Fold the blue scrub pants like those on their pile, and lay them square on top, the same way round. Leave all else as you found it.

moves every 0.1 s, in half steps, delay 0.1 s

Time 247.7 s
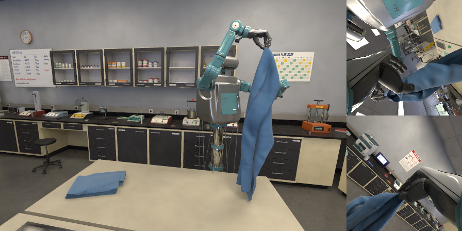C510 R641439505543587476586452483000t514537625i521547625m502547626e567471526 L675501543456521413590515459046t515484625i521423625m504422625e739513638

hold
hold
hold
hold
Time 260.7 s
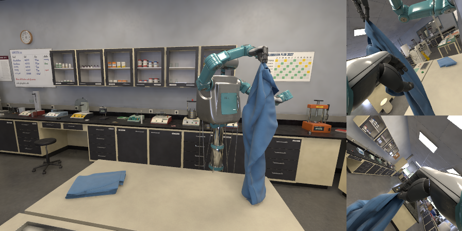C510 R641458505504582443520444420000t514537625i521547625m502547625e569458531 L669536545440579494564553555036t515479625i521428626m504428625e727529626

L481500495560468521500e496506498
L479502493560466524500e496506498
L480500490560466524500e496504498
L480498488558466525500e496504498
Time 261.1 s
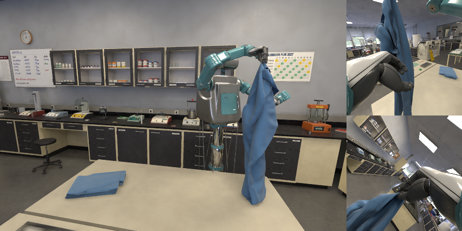C510 R641458505504582443520444420000t514537625i521547625m502547625e569458531 L663536544425565513538526589036t515479625i521428626m504428625e726530626

L480496485557464527500e496504498
L482496484555464528500e497504500
L485496484554464529500e497506500
L486494483552464530500e494508499
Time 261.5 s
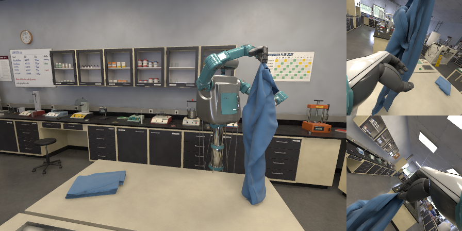C510 R641458505504582443520444420000t514537625i521547625m502547625e569458531 L660535541413546515515495599036t515479625i521428626m504428625e725531625

L487494480550464532500
L488494479549464533500
L491496479549464533500
L492496481546466532500
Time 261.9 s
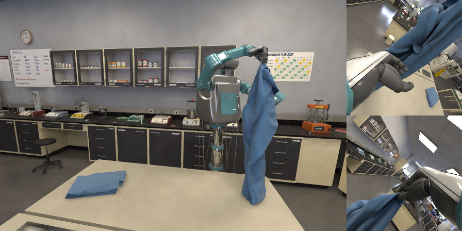C510 R641458505504582443520444420000t514537625i521547625m502547625e569458531 L656532536402518501493456590036t515479625i521428626m504428625e724532625

L494496482543468532500
L495496481540468532500
L496496482539468533500
L496498485536470533500
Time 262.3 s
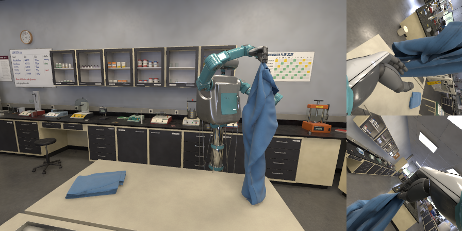C510 R641458505504582443520444420000t514537625i521547625m502547625e569458531 L655531531402498481488429569036t515479625i521428626m504428625e724532625

L497498487535472531500
L499498486534474530500
L500500487531476529500
L499500488528478529500
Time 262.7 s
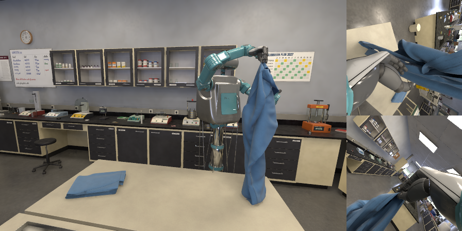C510 R641458505504582443520444420000t514537625i521547625m502547625e569458531 L655530527410484459494412547036t515479625i521428626m504428625e723533625

L498500491527478527500
L499498493524480527500e499502498
L499500493521482524500
L501500494519484521500
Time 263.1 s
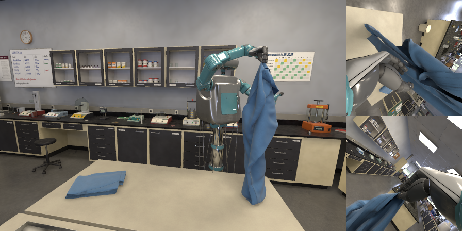C510 R641458505504582443520444420000t514537625i521547625m502547625e569458531 L655530525420477445505405532036t515479625i521428626m504428625e722535624

L499500496518486519500e499500498
L499500496515488519500
L500500497512490516500
L499500498511492514500e500498500
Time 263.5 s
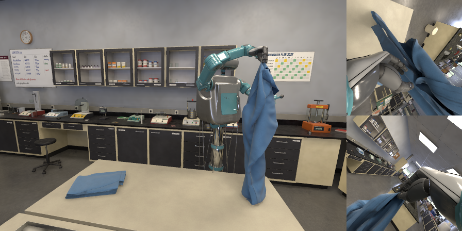C510 R641458505504582443520444420000t514537625i521547625m502547625e569458532 L655530523431474433518404519036t515479625i521428626m504428625e721535624

L499500498509494511500
L502500499506496508500
L500502500504496505500
L500500500
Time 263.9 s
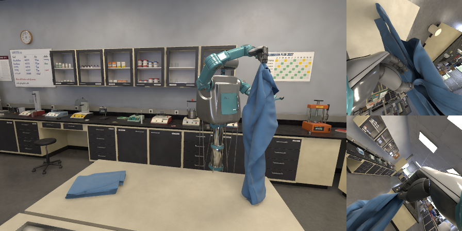C510 R641458505504582443520444420000t514537625i521547625m502547625e569458531 L656530523436473428524404515036t515479625i521428626m504428625e721535624

hold
hold
L496498495t500498500i500503500m500501500
L491496492t500494500i500507500m500505500
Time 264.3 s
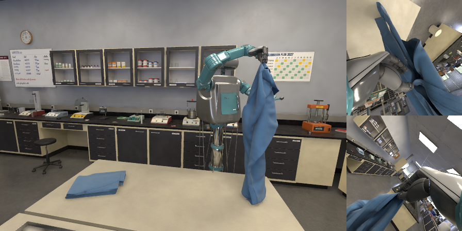C510 R641458505504582443520444420000t514537625i521547625m502547625e569458531 L655529522437473428525404515036t515479625i521428626m504428625e721535624

L489496489503500500500
L487494487t500494500i501506500m500505500
L486492486t500495500m500505500
L485492484t501495499i500505499m500501500
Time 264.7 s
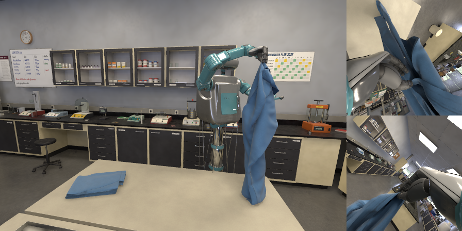C510 R641458505504582443520444420000t514537625i521547625m502547625e569458531 L653528520437473427525404513023t515473625i521435626m504433625e719535621

L484494482t500498500i500501500m500502500
L485494481m500501500
L484492482i500498500
L485492484m500501500
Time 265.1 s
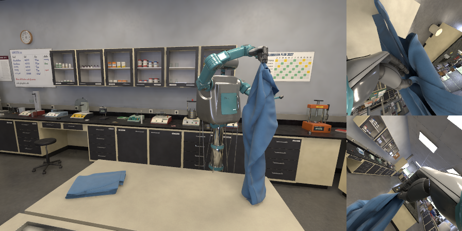C510 R641458505504582443520444420000t514537625i521547625m502547626e569458531 L650527516437473427525404514019t515470625i521437626m504435625e717534617

L486492486
L489494486
L487494487
L491496489
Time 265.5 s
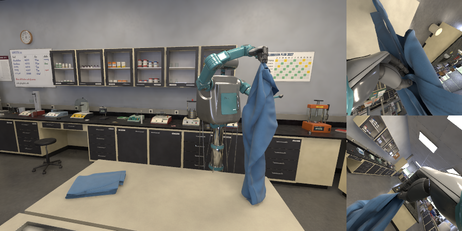C510 R641458505504582443520444420000t514537625i521547625m502547626e569458531 L647525512437473427525404513019t515470625i521436625m504436625e713533613

hold
L499498498
R501498502
hold
hold
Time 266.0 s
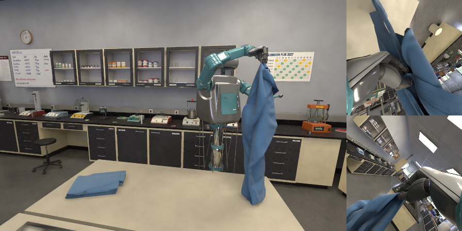C510 R641458505504582443520444420000t514537625i521547625m502547626e569458531 L646525511437473427525404513019t515470625i521436625m504436625e713533612

hold
hold
hold
hold
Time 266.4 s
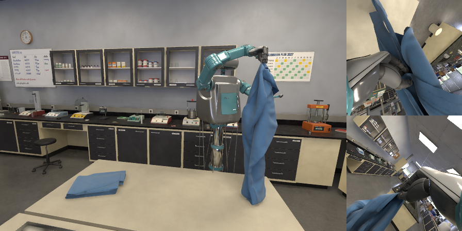C510 R641458505504582443520444420000t514537625i521547625m502547626e569458531 L646525511437473427525404513019t515470625i521436625m504436625e713533612

hold
hold
hold
hold
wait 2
